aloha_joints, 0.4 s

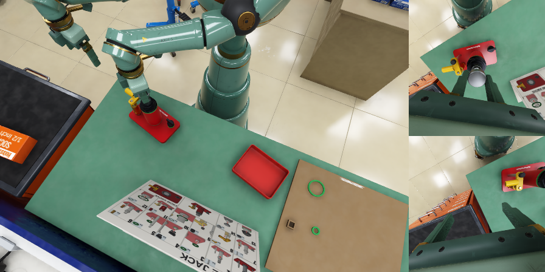R joints 28 -5 18 83 114 138 109, 460 -304 250, 0 0 -100, 0 100 0, 110. L joints 44 -18 -47 44 54 -105 48, 449 -67 214, 0 0 -100, 50 87 0, 37. Torso joints 658. Base. Camera 660 321 853, -30 -21 -93, -58 81 1
[0.774, -0.310, -0.824, 0.764, 0.948, -1.836, 0.837, 0.34, 0.483, -0.093, 0.318, 1.457, 1.986, 2.414, 1.902, 1.00, 0.658, 0.000, 0.000, 0.000]

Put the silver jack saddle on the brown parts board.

[0.768, -0.305, -0.804, 0.823, 0.970, -1.912, 0.878, 0.30, 0.482, -0.093, 0.318, 1.457, 1.986, 2.413, 1.902, 1.00, 0.658, 0.000, 0.000, 0.000]
